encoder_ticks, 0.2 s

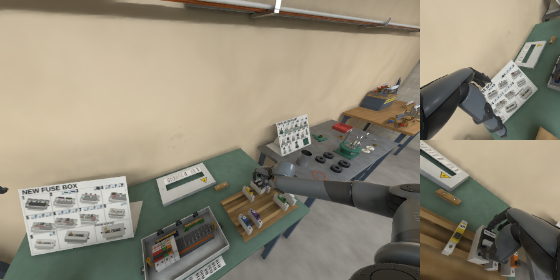R joints 32 79 -68 92 46 -21 47, 580 -428 950, 0 0 -100, 100 8 0, 23, tips 14 19 123, 26 73 125, 6 44 65, -13 41 57. L joints -21 73 49 122 91 -84 2, 431 464 1302, 0 0 -100, -97 26 0, 96, tips 17 13 122, 29 -106 123, 6 -107 125, -18 -107 121. Torso joints 833. Base. Head -14 34. Camera 137 -23 1606, 80 -20 -56, -25 -97 0
2416,2945,1270,3099,2572,1809,2578,23,14,19,123,26,73,125,6,44,65,-13,41,57,1805,2882,2604,3437,3079,1091,2067,96,17,13,122,29,-106,123,6,-107,125,-18,-107,121,833,0,0,2048,1885,2439

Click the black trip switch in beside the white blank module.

2443,3015,1279,3182,2621,1772,2568,8,19,45,116,24,47,117,6,45,64,-13,42,57,1805,2881,2604,3437,3079,1090,2067,96,17,13,122,29,-106,123,6,-107,125,-18,-107,121,833,0,0,2048,1885,2438
